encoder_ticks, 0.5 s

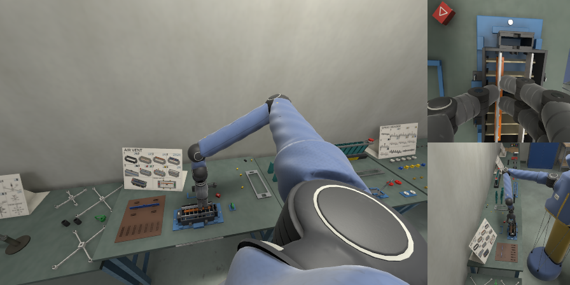R joints 87 57 -117 126 -67 -14 8, 513 -315 90, -6 3 -100, -84 54 7, 0, tips 0 -10 176, 15 9 178, -15 10 178. Torso joints 901. Base. Camera 122 -66 876, 61 -52 -60, -65 -76 0
3041,2701,721,3478,1288,1887,2135,0,0,-10,176,15,9,178,-15,10,178,901,0,0,2048

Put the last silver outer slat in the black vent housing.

3034,2701,721,3474,1294,1883,2129,0,0,5,169,15,-5,172,-15,-3,172,901,0,0,2048
